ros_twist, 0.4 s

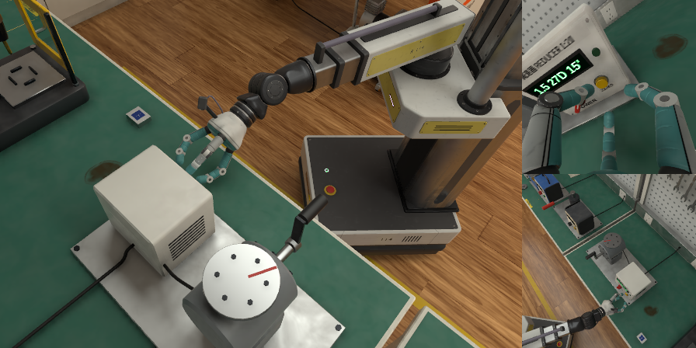R 683 397 63, 68 64 -36, 10 -57 -81, 50, tips 0 -33 147, 29 17 146, -28 16 146. Camera 596 919 785, -7 -57 -82, -100 5 5

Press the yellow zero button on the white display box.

twist: {linear: {x: 0.009, y: 0.011, z: 0.000}, angular: {x: 0.00, y: 0.00, z: 0.00}}
gripper: {position: 0.032}
thumb: {thumb_x: 0.000, thumb_y: 0.028, thumb_z: 0.000}
index: {index_x: -0.020, index_y: -0.013, index_z: -0.001}
middle: {middle_x: 0.019, middle_y: -0.011, middle_z: 0.001}
